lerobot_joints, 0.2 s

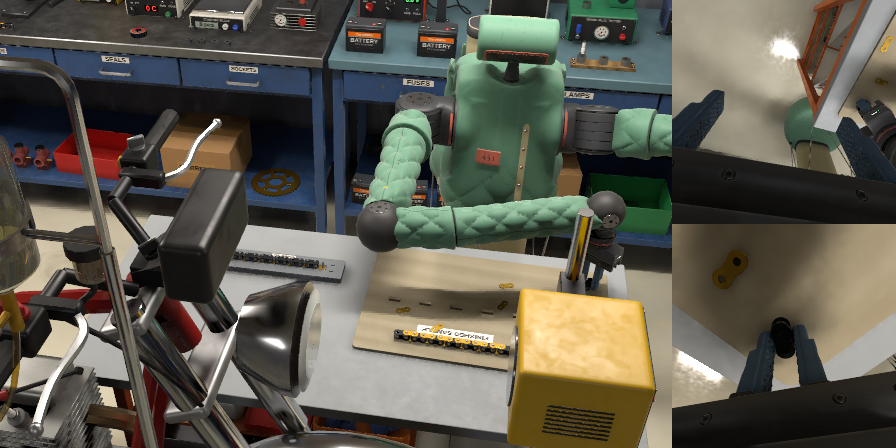R joints 93 10 -83 109 -86 97 -43, 579 195 25, 1 0 -100, -62 -79 0, 21. L joints 116 65 -83 106 110 -115 46, 647 427 279, 0 0 -100, 0 -100 0, 110. Torso joints 482. Base. Camera 2142 -201 1342, -79 -11 -60, -12 99 -1
{"right_j1.pos": 92.5, "right_j2.pos": 10.4, "right_j3.pos": -82.8, "right_j4.pos": 108.9, "right_j5.pos": -86.0, "right_j6.pos": 96.5, "right_j7.pos": -43.1, "right_grip.pos": 19, "left_j1.pos": 115.6, "left_j2.pos": 65.4, "left_j3.pos": -82.9, "left_j4.pos": 106.2, "left_j5.pos": 109.8, "left_j6.pos": -115.3, "left_j7.pos": 46.0, "left_grip.pos": 100, "t1.pos": 482.1, "forward.pos": 0.0, "left.pos": 0.0, "turn_left.pos": 0.0}

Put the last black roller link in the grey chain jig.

{"right_j1.pos": 92.5, "right_j2.pos": 10.4, "right_j3.pos": -82.8, "right_j4.pos": 108.9, "right_j5.pos": -86.0, "right_j6.pos": 96.6, "right_j7.pos": -43.1, "right_grip.pos": 0, "left_j1.pos": 115.6, "left_j2.pos": 65.4, "left_j3.pos": -82.9, "left_j4.pos": 106.2, "left_j5.pos": 109.8, "left_j6.pos": -115.3, "left_j7.pos": 46.0, "left_grip.pos": 100, "t1.pos": 482.1, "forward.pos": 0.0, "left.pos": 0.0, "turn_left.pos": 0.0}
